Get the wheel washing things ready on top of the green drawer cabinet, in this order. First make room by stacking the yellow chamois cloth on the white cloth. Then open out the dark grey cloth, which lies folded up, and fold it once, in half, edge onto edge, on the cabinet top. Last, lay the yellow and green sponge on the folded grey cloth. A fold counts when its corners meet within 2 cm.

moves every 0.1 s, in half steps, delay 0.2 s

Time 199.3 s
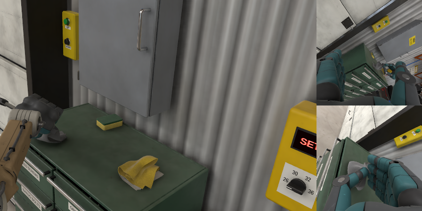C524 R409629499485537592545420539000t500484678i543506682m514506682r486506682l457505682e425603356 L288633523589503545525413457156t500596680i543407684m514407684r486407684l457407684e243591422

R488542472506498494500
R490540474506498494500
R492538474504500496500
R496524482502500498500
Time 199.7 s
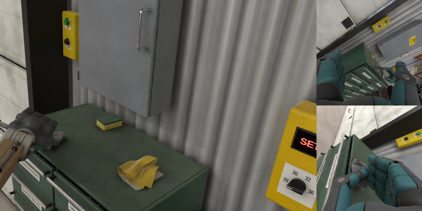C524 R406640493487532594540415534000t500484678i543506682m514506682r486506682l457505682e414606348 L288633523589503545525413457156t500596680i543407684m514407684r486407684l457407684e243591422

hold
hold
hold
hold
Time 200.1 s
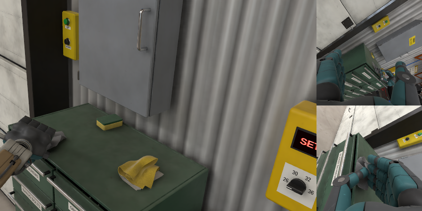C524 R406644491487531594539414533000t500484678i543506682m514506682r486506682l457505682e412606347 L288633523589503545525413457156t500596680i543407684m514407684r486407684l457407684e243590422

R516492508498500502500
R532488516494500506500
R540488520492500506500
R542490520492500506500
